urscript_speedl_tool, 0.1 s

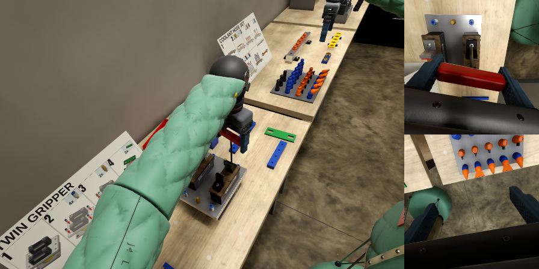R 473 420 979, 0 100 0, 54 0 84, 110. L 31 478 458, 0 100 0, 69 0 -73, 83. Base. Camera 738, -7 70 72, 99 11 0

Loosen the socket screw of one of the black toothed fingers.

speedl(in_tool([0.000, 0.000, 0.000, 0.00, 0.00, 0.00]), a=5) # right
rq_move(0) # right
speedl(in_tool([0.001, -0.001, 0.000, -0.06, -0.06, -2.06]), a=5) # left
rq_move(116) # left
set_base([0.000, 0.000, 0.00])
